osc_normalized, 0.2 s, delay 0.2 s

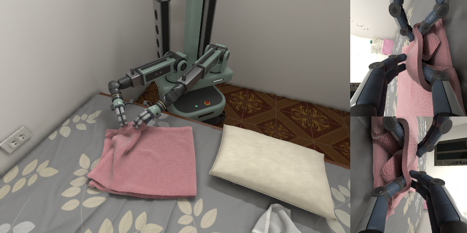R 411 -616 77, 95 -2 -31, 31 -7 95, 0, tips 0 -10 147, 12 8 148, -12 6 148. L 456 -557 84, 32 -91 -25, -31 15 -94, 7, tips 0 13 146, 12 -12 147, -12 -11 147. Camera 1068 -612 775, -63 28 -73, 39 92 1

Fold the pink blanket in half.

[0.000, 0.000, 0.000, 0.000, 0.000, 0.000, 1.00, 0.000, 0.000, 0.000, 0.000, 0.000, 0.000, 0.000, 0.000, 0.000, 0.001, 0.001, -0.003, 0.000, 0.000, 0.000, 1.00, 0.000, 0.002, -0.005, 0.000, 0.016, -0.003, 0.000, 0.020, -0.004]
